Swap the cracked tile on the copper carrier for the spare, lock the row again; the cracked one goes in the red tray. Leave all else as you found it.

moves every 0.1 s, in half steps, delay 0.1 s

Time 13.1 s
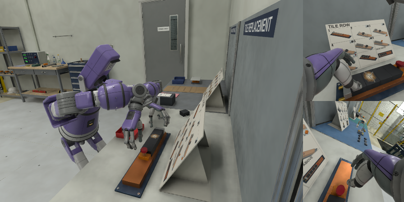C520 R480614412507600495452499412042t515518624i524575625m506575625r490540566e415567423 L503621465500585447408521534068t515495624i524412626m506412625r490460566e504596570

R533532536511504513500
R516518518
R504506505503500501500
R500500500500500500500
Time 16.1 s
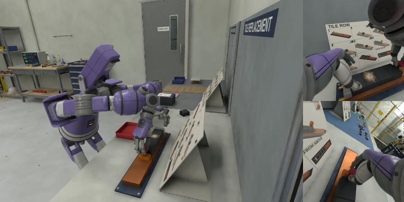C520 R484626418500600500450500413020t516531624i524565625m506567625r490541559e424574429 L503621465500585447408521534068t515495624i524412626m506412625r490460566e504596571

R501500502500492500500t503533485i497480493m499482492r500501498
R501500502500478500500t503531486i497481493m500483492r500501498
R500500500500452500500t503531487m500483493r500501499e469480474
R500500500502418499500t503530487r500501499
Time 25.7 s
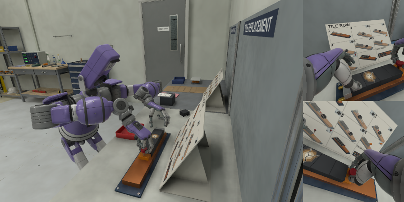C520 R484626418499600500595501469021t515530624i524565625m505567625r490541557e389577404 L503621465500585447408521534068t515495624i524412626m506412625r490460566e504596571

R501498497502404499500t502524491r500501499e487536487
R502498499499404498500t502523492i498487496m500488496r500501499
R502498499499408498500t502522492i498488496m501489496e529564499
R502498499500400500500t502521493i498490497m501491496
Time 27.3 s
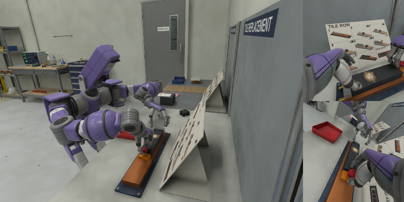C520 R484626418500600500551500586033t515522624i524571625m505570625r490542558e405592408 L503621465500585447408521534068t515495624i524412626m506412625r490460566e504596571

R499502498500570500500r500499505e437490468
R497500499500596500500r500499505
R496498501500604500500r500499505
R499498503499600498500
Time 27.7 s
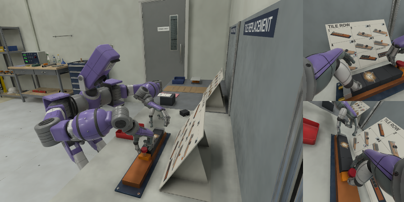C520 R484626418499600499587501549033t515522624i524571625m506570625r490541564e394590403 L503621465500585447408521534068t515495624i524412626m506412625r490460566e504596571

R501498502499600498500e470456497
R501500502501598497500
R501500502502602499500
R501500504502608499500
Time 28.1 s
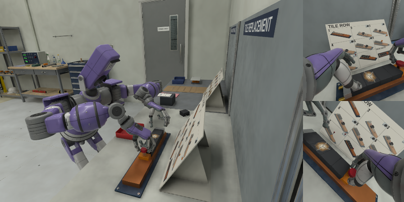C520 R484626418499600500595501469033t515522624i524571625m506570625r490540566e389581403 L503621465500585447408521534068t515495624i524412626m506412625r490460566e504596571

R503498501500612500500
R503498501498616501500
R503498501498614501500e588480551
R501500502498614501500
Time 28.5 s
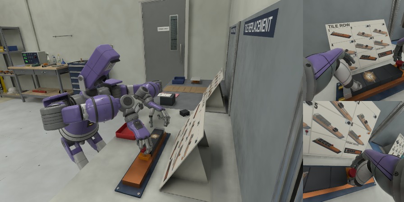C520 R484626419500600501551500414033t515522624i524571625m506570625r490540566e399577408 L503621465500585447408521534068t515495624i524412626m506412625r490460566e504596571

R500502500499614503500e589488568
R501504502501616504500e586486577
R501500502501596502500t500505500i500495500m500495500e569486570
R499498504498564501500e544486553
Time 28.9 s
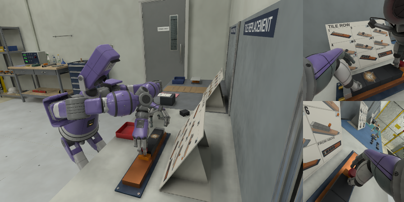C520 R484626418500600501472501404033t515523624i524571625m506570625r490540566e417574422 L503621465500585447408521534068t515495624i524412626m506412625r490460566e504596570

R499498503t500505500i500495500m500495500
R501498502501494502500t501505499i499497499m500497499
R500500500503456501500t502522492i498488496m499488495r500500498
R498500501500418500500t504537483i497480493m499480491r500500497e443476453
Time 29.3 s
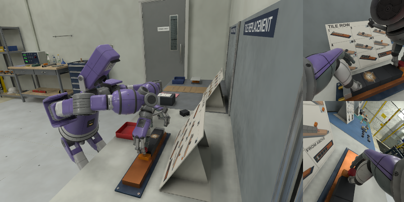C520 R484626418500600500460500409024t515528624i524567626m507567626r490540566e422572428 L503621465500585447408521534068t515495624i524412626m506412625r490460566e504596570

R498500501500394500500t505540480i497478492m499479490r500500497
R498498501500386500500t504540480i497477492m499478490r500500497
R500498500502386499500t504538481i497478492m499479490r500500497
R500498500502386499500t503534484i497480493m500481491r500500497
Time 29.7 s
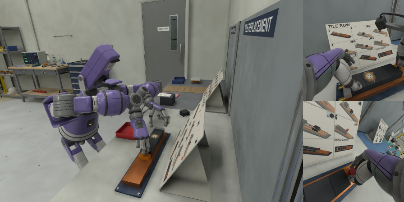C520 R484626419500600500534500406020t516531624i524565625m505566625r490540562e408569416 L503621465500585447408521534068t515495624i524412626m506412625r490460566e504596571

R500498500502388499500t502529488i497485495m501485494r500500497e418530449
R500498500502392499500t500523492i498488496m501488495r500501497
R500498500502396499500t499516495i498491498m500491497e447532471
R500498500500400500500t499513496i498493498m500492497r500501498
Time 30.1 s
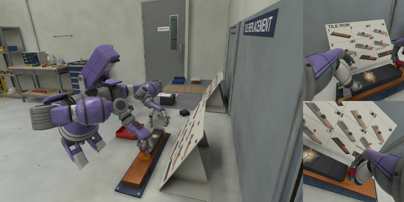C520 R484626418499600500592501461021t515530624i525565625m506566625r490541558e391575405 L503621465500585447408521534068t515495624i524412626m506412625r490460566e504596571

R500500500500406500500t500511497i498494499m500493498r500501498
R502500499500406500500
R502498499500404500500t501516495i499492498m500491497r500501499e534566500
R502500499500400500500t500518494i499492497
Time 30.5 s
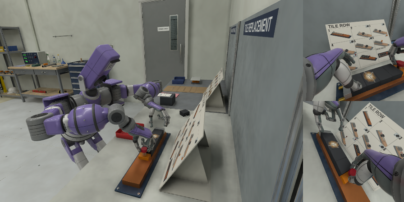C520 R484626418499600500596501529022t515528624i524565626m506565626r490542556e388583402 L503621465500585447408521534068t515495624i524412626m506412625r490460566e504596571

R502500499502392499500t500517495i499493498m500493497
R501500502502406499500t499508498i499497499m500497499
R501498502500438500500t499500500i499500500m500501500
R501498502498474501500t499499500i500501500
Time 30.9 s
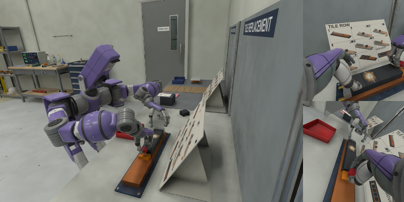C520 R484626418501600501553499585024t516527624i524565625m506566626r490543555e404593408 L503621465500585447408521534068t515495624i524412626m506412625r490460566e504596570

R501500502498510501500t499499500i500502500m500502500
R500500500499548503500t500499500i500503500m500503500e457492478
R499502498499586503500t500498500i500504500m500504500
R498500501498602501500t500497500i500504500m500504500r500498504
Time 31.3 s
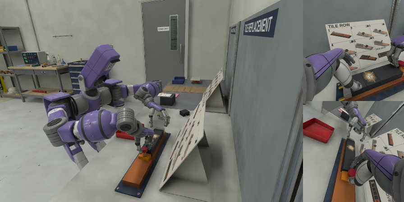C520 R484626418499600500576501565030t515524625i524569625m506569626r490543555e397591404 L503621465500585447408521534068t515495624i524412626m506412625r490460566e504596571

R497500503500604500500t500498500r500499505e435466481 Le501500502
R499500503499598498500i500501500m501501500r500500507
R501500502499600498500r500499506
R501500502500600500500t500501500r500499505
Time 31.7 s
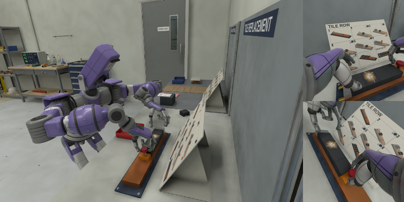C520 R484626418499600499600501505034t515522625i524571625m506571626r490542562e388586402 L503621465500585447408521534068t515495624i524412626m506412625r490460566e504596571

R501500502500604500500r500499503e530454520
R501500502500610500500
R502498499500612500500
R502500499500614500500e582476547
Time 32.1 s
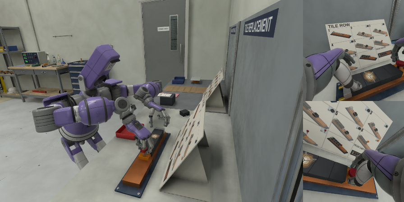C520 R484626419500600501568501427033t515523625i524571625m507571626r490540566e397576407 L503621465500585447408521534068t515495624i524412626m506412625r490460566e504596571

R502500499498616501500
R501500502499614503500e589494562
R501500502499614503500e590498570
R501502502499608503500t500503500i500497500m500497500e577486576
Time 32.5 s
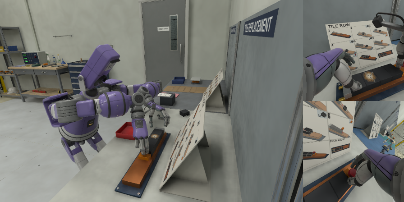C520 R484626418501600501501501400033t515523625i524571625m507571626r490540566e410574416 L503621465500585447408521534068t515495624i524412626m506412625r490460566e504596570

R499500503499580503500t500506500i500495500m500494500
R499498503499548503500i500495500e534496540
R499500503501508502500t500501500i500499500m500498499e507484517
R501500502500474500500t501512496i499494498m499494497r500500499e484474495
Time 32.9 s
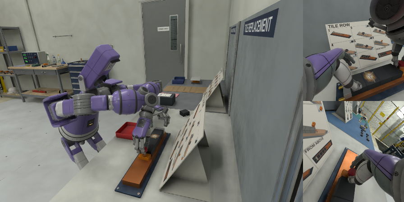C520 R484626418500600500453500412025t515527625i524567626m507568626r490540566e422572428 L503621465500585447408521534068t515495624i524412626m506412625r490460566e504596570

R500500500500436500500t503527490i498487496m499487494r500500497
R500500500500404500500t504537482i497480493m499481491
R500498500500390500500t505541479i497478492m499479490r500500497
R500498500502386499500i497478491r500500497
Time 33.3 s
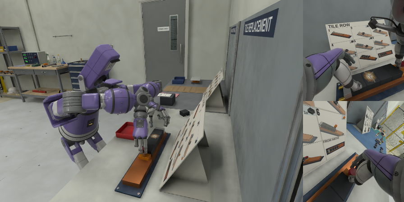C520 R484626419500600500514500401020t516531623i523567625m505566624r490540563e410567419 L503621465500585447408521534068t515495624i524412626m506412625r490460566e504596571

R499498498502386499500t504538480i497478492r500500497
R499498498502388499500t504535482i498480493m502483492r500500497e415522445
R499498498500388500500t503532485i499483494m502485493r500501497
R500498500502392499500t502527489i499485495m502487495
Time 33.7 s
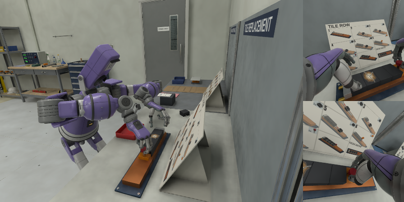C520 R484626418499600500583500444020t516531623i524566625m505566624r490541559e392572407 L503621465500585447408521534068t515495624i524412626m506412625r490460566e504596571

R502498499502400499500t501524491i498487496m500488496r500501498
R502498499502402499500t501522492i498488497m500489496e477540482
R503498501499404498500t501521492i498490497m500490496r500501498
R503498501499406498500t501520493e523570495
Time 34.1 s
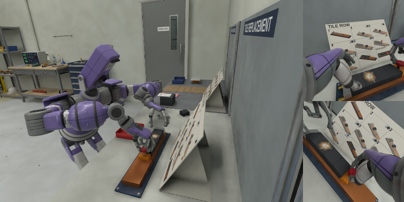C520 R484626418499600500600501504021t515530624i524566625m505566625r490542557e387579403 L503621465500585447408521534068t515495624i524412626m506412625r490460566e504596571

R503498501500404500500i499491497m500491496r499501499e547580504
R502498499501396502500t502525491i499489497m500490496
R503498501501398502500t501519494i499492498m500492497
R503498503502420499500t500505499i499498500m500498500r501500500
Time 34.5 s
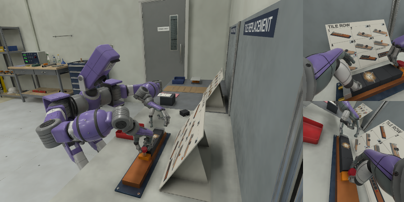C520 R484626418500600499573501569021t515529624i524566625m506566625r489543555e395592404 L503621465500585447408521534068t515495624i524412626m506412625r490460566e504596571

R501498504502450499500t499499500i499501500m500501500
R501498504498476501500t499499500m500502500
R501500502499492503500t499499500i500502500m500503500
Rt499499499i500503500m500503500
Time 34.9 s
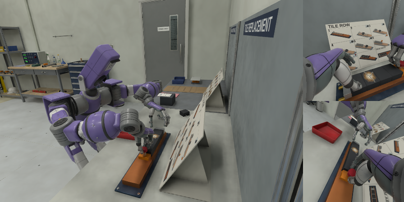C520 R484625418501600500547499588027t515525624i523567625m506568625r490543555e406593409 L503621465500585447408521534068t515495624i524412626m506412625r490460566e504596571

Rt499499499
Rt499499499i500501500
hold
R498500501498508501500
R498500501500522500500
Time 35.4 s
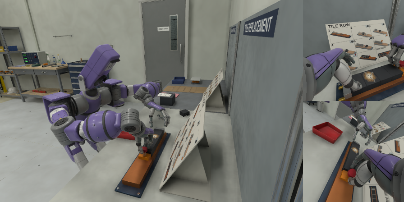C520 R484625418500600500548500588030t515524623i523569625m506569625r490543555e406593409 L503621465500585447408521534068t515495624i524412626m506412625r490460566e504596571

R500500500500552500500t500499501r500499501e447494473
R499502498498586501500r500498503
R498500501500604500500i500501500m500501500r500498506
R497498503501604497500r500498506
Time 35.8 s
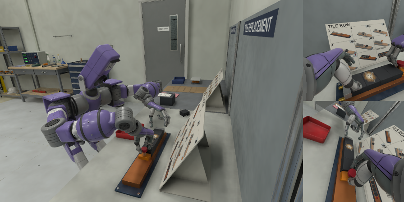C520 R484626418499600499582501557032t514523624i523569625m506570625r490541558e393591403 L503621465500585447408521534068t515495624i524412626m506412625r490460566e504596571

R499498503501600497500m501501500r500499506
R501500502500596500500r500500504
R501500502500598500500
R501500502500604500500r500500502
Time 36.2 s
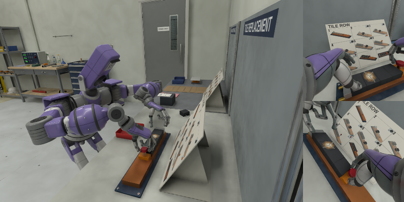C520 R484626418499600500600501496033t514523624i523570625m506571625r490540564e388586402 L503621465500585447408521534068t515495624i524412626m506412625r490460566e504596571

R501500502500610500500
R503500501499614498500e570468536
R503500501498616501500
R502498499498614501500
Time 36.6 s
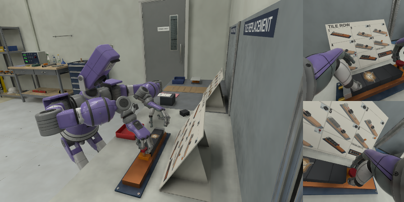C520 R484626419500600501568501426033t514523624i523570625m507571625r490540566e397580406 L503621465500585447408521534068t515495624i524412626m506412625r490460566e504596571

R501500502501616502500e590480565
R501502502501616502500e588466579
R501500502499610503500t501503500i501498500m500498500e580466584
R501498502499580503500t501505500i501496500m500496500e554480564
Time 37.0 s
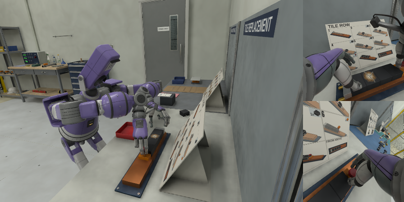C520 R484626418501600501481501402032t514523624i523570625m507571625r490540566e419573423 L503621465500585447408521534068t515495624i524412626m506412625r490460566e504596570

R500498500499548503500t500505500i500496500m500496500e531488543
R498498501500510500500t500504500i500501500m500501500
R499498503500474500500t501511497i499495499m499495498r500500499e482482489
R498500501500434500500t503531488i498483495m499484494r500500497
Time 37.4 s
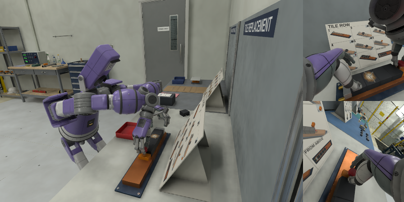C520 R484626418500600500454500411026t515528624i524568625m507569625r490540566e422571428 L503621465500585447408521534068t515495624i524412626m506412625r490460566e504596570

R498500501500404500500t506545474i496473489m499475488
R498498501500392500500t505543476i496475490m499477489r500500497
R500498500500386500500t506546473i497473489m498475488r500500497
R499498498502386499500t505543476i498474490m498476489r500500497e411508440
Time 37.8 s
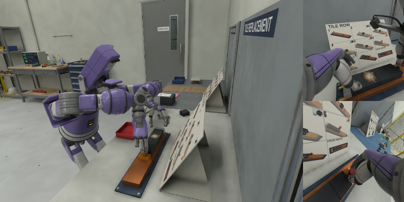C520 R484626419500600500514500401021t516531624i522567625m507567624r490540563e410568418 L503621465500585447408521534068t515495624i524412626m506412625r490460566e504596571

R499498498502390499500t504539480i496478492m501479491r500500497
R499498496500390500500t502533485i494486495m503483493r500500497
R499498496500390500500t501526490i496489496m502486495e435536462
R501500497502398499500t500518494i496492498m500490497r500501497
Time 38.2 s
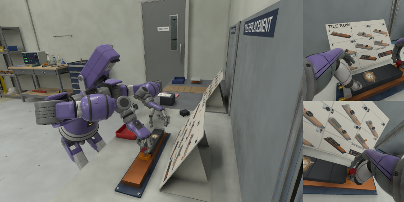C520 R484626419499600499588500452019t516531624i526563625m506567625r491540559e390574405 L503621465500585447408521534068t515495624i524412626m506412625r490460566e504596571

R501500497502404499500t499510497i497496499m501494498
R501498496502408499500t498507498i498498499m502496498
R503498495502406499500t498506498i499498499r499502499e523570495
R503500497502404499500t499511497i499496499m500493498r499502500e547580504
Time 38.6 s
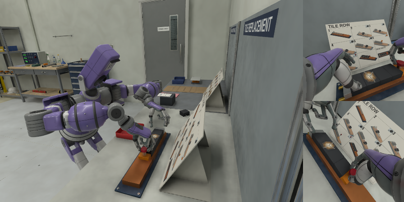C520 R483625419499600499599501513022t516529624i524564625m506568625r490541556e387581402 L503621465500585447408521534068t515495624i524412626m506412625r490460566e504596571

R503500495503400501500t500521493i499492498m500490497
R503500497503396501500t500518494i499493498m500492497
R504500499502420499500t499504499i499498499m500498499r500499500
R504500501502456499500t499498500i500501500m500501500
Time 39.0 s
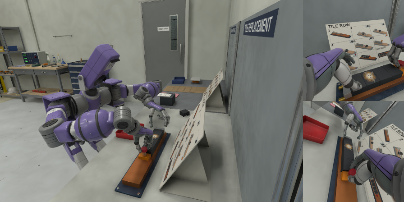C520 R483625418500600499565501576021t517529624i524564625m507567625r490543556e400593406 L503621465500585447408521534068t515495624i524412626m506412625r490460566e504596571

R503500501501494502500t498498500i500502500m500502500
R503500501501528502500t498498500i500502500m500503500
R500500500501568502500t498498500i500503500m500503500e438496470
R498502501500596500500t499498500
